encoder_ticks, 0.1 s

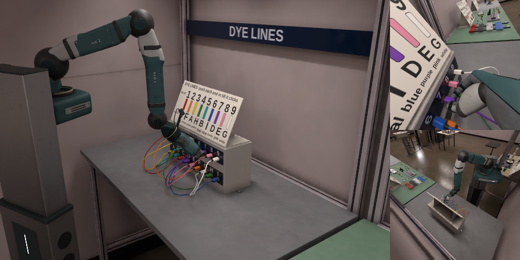R joints 53 61 118 -42 85, 405 -401 150, 78 -5 -62, -36 -85 -39, 0, tips 15 36 124, 16 58 126, 7 45 63. Torso joints 904. Base. Camera -794 -1073 737, 81 47 -34, 50 -87 -1
2651,2746,3387,1567,3013,0,15,36,124,16,58,126,7,45,63,904,0,0,2048

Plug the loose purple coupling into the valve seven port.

2646,2746,3379,1575,3012,0,21,68,108,23,23,107,7,45,63,904,0,0,2048
